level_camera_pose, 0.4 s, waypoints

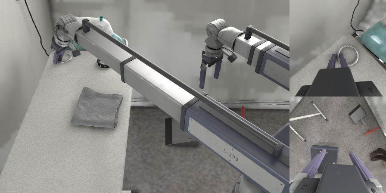R 250 892 1057, 0 100 0, 73 0 68, 80. L -379 866 1170, -37 89 28, 60 0 80, 14. Camera 1760, -1 68 73, 100 1 0
R563723514500600500573500568080 L405717542463589528560500580014

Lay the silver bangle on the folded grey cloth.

L405716543464589528560500580000
